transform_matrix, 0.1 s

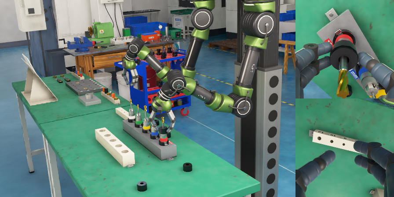R 424 -475 201, 0 0 -100, -34 94 0, 26, tips 0 -22 145, 12 21 147, -12 21 146. L 537 124 132, 0 0 -100, 77 -64 0, 35, tips 0 27 146, 12 -26 146, -12 -25 146. Base. Camera 1300 1588 781, -41 -86 -29, -89 45 -6
right matrix: -0.941 -0.339 0.003 0.424 -0.339 0.941 0.001 -0.475 -0.003 0.000 -1.000 0.201; gripper: 0.026; thumb: 0.000 -0.022 0.145; index: 0.012 0.021 0.147; middle: -0.012 0.021 0.146
left matrix: 0.644 0.765 0.000 0.537 0.765 -0.644 -0.001 0.124 -0.001 0.001 -1.000 0.132; gripper: 0.035; thumb: 0.000 0.027 0.146; index: 0.012 -0.026 0.146; middle: -0.012 -0.025 0.146
base: 0.000 0.000 0.000

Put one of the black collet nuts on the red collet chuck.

right matrix: -0.941 -0.339 0.004 0.424 -0.339 0.941 0.000 -0.475 -0.003 -0.001 -1.000 0.202; gripper: 0.027
left matrix: 0.644 0.765 0.000 0.537 0.765 -0.644 -0.001 0.125 -0.001 0.001 -1.000 0.150; gripper: 0.043; thumb: 0.000 0.032 0.146; index: 0.012 -0.031 0.146; middle: -0.012 -0.030 0.146
